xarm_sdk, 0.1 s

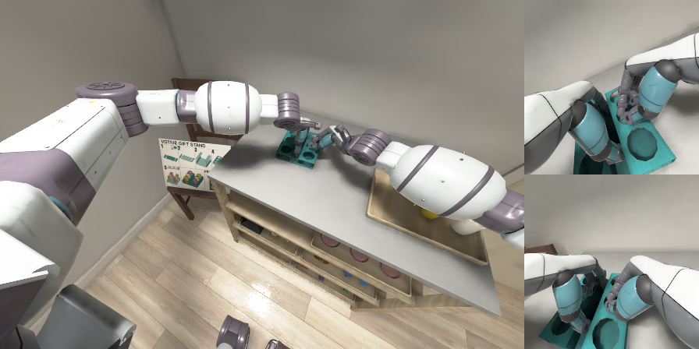R 787 40 876, 1 67 -74, 100 -2 0, 0, tips 23 49 152, 25 67 154, 9 55 93. L 786 82 863, -1 -14 -99, -100 3 0, 53, tips 23 -8 153, 23 -108 154, 9 -54 93. Base. Head 22 52. Camera 207 28 1376, 57 23 -79, 38 -93 0
right.set_servo_cartesian([787.1, 40.3, 875.7, -179.9, -42.0, 88.6])
right.set_gripper_position(0)
right.move_thumb(23.0, 48.7, 151.9)
right.move_index(24.8, 67.3, 154.0)
right.move_middle(8.9, 54.5, 92.7)
left.set_servo_cartesian([785.6, 82.5, 862.7, 179.8, -8.1, -91.7])
left.set_gripper_position(375)
left.move_thumb(22.9, -8.3, 153.1)
left.move_index(22.5, -108.3, 154.5)
left.move_middle(8.9, -54.3, 92.9)
base.move(0.0, 0.0, 0.0)
head.move(22.0, 52.1)

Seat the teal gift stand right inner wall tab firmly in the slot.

right.set_servo_cartesian([787.0, 42.0, 865.3, -179.8, -41.8, 88.4])
right.set_gripper_position(234)
right.move_thumb(15.0, 21.7, 155.9)
right.move_index(20.7, 95.5, 158.2)
right.move_middle(8.9, 54.6, 92.8)
left.set_servo_cartesian([786.9, 81.8, 864.7, 179.9, -8.3, -91.7])
left.set_gripper_position(372)
left.move_thumb(25.6, -9.7, 153.4)
left.move_index(23.0, -108.4, 154.6)
left.move_middle(8.9, -54.3, 93.1)
base.move(0.0, 0.1, 0.0)
head.move(21.9, 52.0)
